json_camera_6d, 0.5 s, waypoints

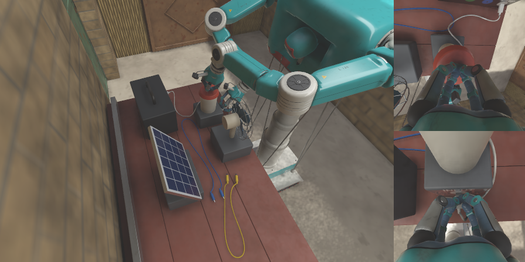R 130 -120 1071, -61 61 51, 32 -40 86, 4, tips 0 -2 120, 6 0 122, 0 16 121, -17 0 121. L 50 -188 935, -22 40 89, -90 -44 -2, 0, tips 0 5 122, 5 0 122, 0 -5 122, -5 0 123. Base. Camera 848, -1 -60 -80
{"right": {"position": [0.130, -0.120, 1.071], "rotation": [-0.727, -0.685, -0.051, 0.320, -0.404, 0.857], "gripper": 0.004, "thumb": [0.000, -0.002, 0.120], "index": [0.006, 0.000, 0.122], "middle": [0.000, 0.016, 0.121], "ring": [-0.017, 0.000, 0.121]}, "left": {"position": [0.050, -0.188, 0.935], "rotation": [-0.382, 0.804, -0.456, -0.898, -0.439, -0.022], "gripper": 0.000, "thumb": [0.000, 0.005, 0.122], "index": [0.005, 0.000, 0.122], "middle": [0.000, -0.005, 0.122], "ring": [-0.005, 0.000, 0.123]}, "base": [0.000, 0.000, 0.000]}

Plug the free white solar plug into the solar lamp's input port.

{"right": {"position": [0.118, -0.116, 1.069], "rotation": [-0.724, -0.688, -0.052, 0.319, -0.400, 0.859], "gripper": 0.001, "thumb": [0.000, 0.020, 0.100], "index": [-0.030, 0.000, 0.084], "middle": [0.000, -0.020, 0.091], "ring": [0.019, 0.000, 0.092]}, "left": {"position": [0.050, -0.180, 0.943], "rotation": [-0.379, 0.803, -0.459, -0.902, -0.432, -0.012], "gripper": 0.000, "thumb": [0.000, -0.024, 0.097], "index": [-0.033, 0.000, 0.082], "middle": [0.000, 0.033, 0.082], "ring": [0.035, 0.000, 0.080]}, "base": [0.000, 0.000, 0.000]}
